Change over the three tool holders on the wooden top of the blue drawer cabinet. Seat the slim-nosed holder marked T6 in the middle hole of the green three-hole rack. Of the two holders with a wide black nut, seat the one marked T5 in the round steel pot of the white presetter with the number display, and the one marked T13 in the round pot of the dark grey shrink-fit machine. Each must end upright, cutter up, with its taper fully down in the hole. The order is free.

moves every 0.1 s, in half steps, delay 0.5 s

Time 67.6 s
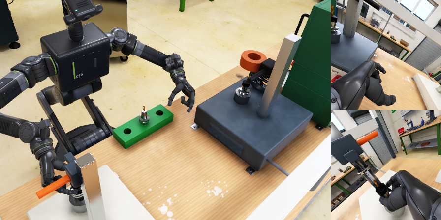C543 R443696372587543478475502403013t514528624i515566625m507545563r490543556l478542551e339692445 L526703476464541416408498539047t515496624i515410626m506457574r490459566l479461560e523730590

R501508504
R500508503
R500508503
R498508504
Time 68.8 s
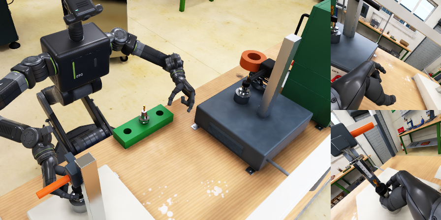C543 R443702372587543478475502403013t515528624i515566625m507545563r490543556l478542551e338694445 L526703476464541416408498539047t515496624i515410626m506457574r490459566l479461560e523730590

hold
Rt505530489i505471488
R500494503t501509498i501491498
Rt500499500i499501500
R500492500i498501500
Rt500499500i499501500
Rt501498500i500501500
Rt501493499i500506499m500499502r500499502l500500501
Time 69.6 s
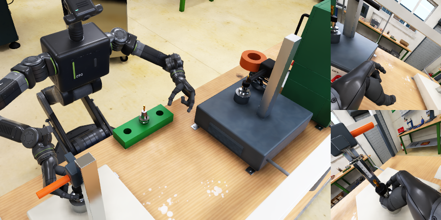C543 R443703372587544478475502403014t516527624i518566625m507545563r490543556l478542551e338694445 L526703476464541416408498539047t515496624i515410626m506457574r490459566l479461560e523730590

Rt500489500i500512500m500499505r500498504
Rt500486500i500515500m500500506r500499503l501498505
Rt500487500i500513500m500500506r500499506l500499503
Ri500507500m499500505l501497504
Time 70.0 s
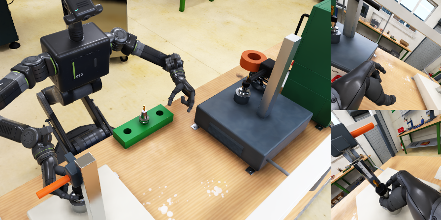C543 R443702372587543478475502403017t515525624i515569626m507545563r490543556l478542551e338694445 L526703476464541416408498539047t515496624i515410626m506457574r490459566l479461560e523730590

Rt500496500m499499504l501498503
Rm500499503r500500502
Rr500500502
Rm500500501r500500502l500501501
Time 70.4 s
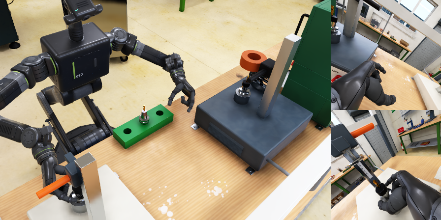C543 R443702372587543478475502403037t515512624i515583626m507544569r490541559l478540554e338694445 L526703476464541416408498539047t515496624i515410626m506457574r490459566l479461560e523730590

hold
Rl500501501
R495496504
R487494506
R471488509
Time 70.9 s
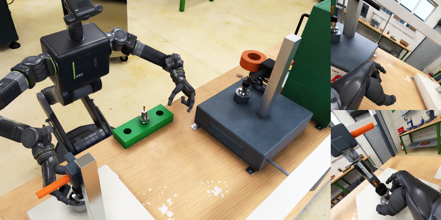C543 R443702372587543478475502403045t515506624i515588626m506543574r490541565l479539558e338694445 L526703476464541416408498539047t515496624i515410626m506457574r490459566l479461560e523730590

R452482512
R434476518
R418472522
R415470524
R423470522
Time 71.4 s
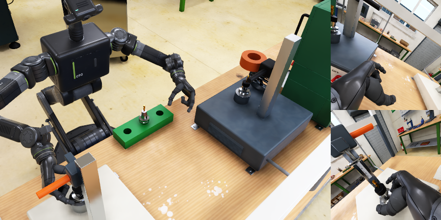C543 R440701372587543478475502403045t515506624i515588626m506543574r490541566l479539559e336694446 L526703476464541416408498539047t515496624i515410626m506457574r490459566l479461560e523730590

R444474518
R462482512
R480492507
R491494505
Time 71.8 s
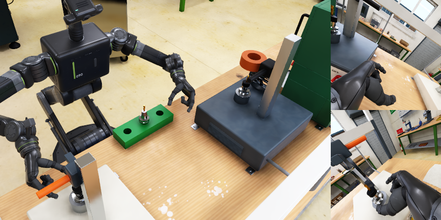C543 R425697376587543478474502403045t515506624i515588626m506543574r490541566l479539559e323694451 L526703476464541416408499539047t515496624i515410626m506457574r490459566l479461560e523730590

R498496504
hold
hold
hold
